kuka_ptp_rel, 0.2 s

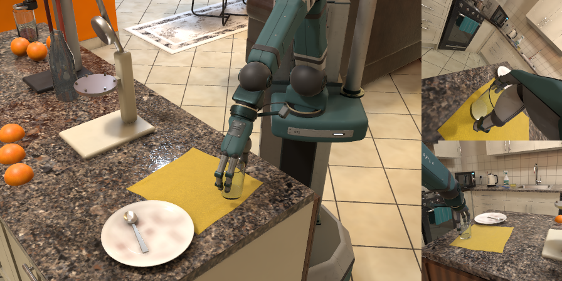R joints 24 11 107 21 0, 574 -217 55, 6 -3 -100, 91 -41 6, 81, tips 15 -1 125, 21 95 126, 4 94 126. Torso joints 492. Camera 1475 -203 758, -83 -7 -56, -8 100 0

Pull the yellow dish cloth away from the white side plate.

PTP_REL {A1 -0.02, A2 -0.54, A3 -0.66, A4 1.19, A5 0.01}
GRIP(86.7)
SET_thumb({thumb_x -0.1, thumb_y -4.4, thumb_z 0.0})
SET_index({index_x 0.1, index_y 4.4, index_z 0.2})
SET_middle({middle_x 0.9, middle_y 4.2, middle_z 0.0})
